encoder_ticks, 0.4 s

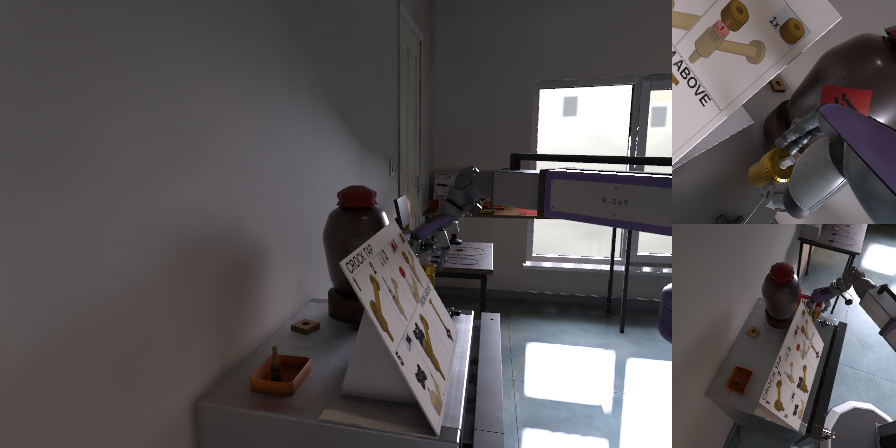R joints 55 91 110 33 -74 -67, 492 -460 1017, -1 -1 -100, 99 12 -1, 43, tips 15 18 122, 24 76 123, 6 76 123, -9 31 78, -18 32 70. Torso joints 711. Base. Camera 594 729 1324, 10 -98 -16, -99 -10 -2
2679,3081,110,2423,1203,1288,43,15,18,122,24,76,123,6,76,123,-9,31,78,-18,32,70,711,0,0,2048

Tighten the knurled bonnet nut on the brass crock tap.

2669,3079,212,2438,847,794,40,15,20,122,24,74,123,6,74,123,-9,31,77,-18,32,70,711,0,0,2048
